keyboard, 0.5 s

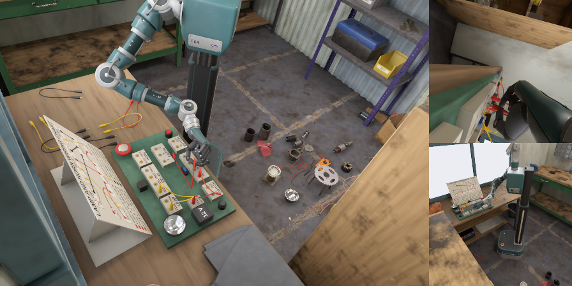R 53 939 723, -30 40 -87, 94 -4 -34, 0, tips 18 36 106, 19 56 107, 6 45 63, -10 43 56, -22 42 51. Base. Camera 1791, 10 74 67, 99 -14 0

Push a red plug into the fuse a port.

> a1 f1 w1
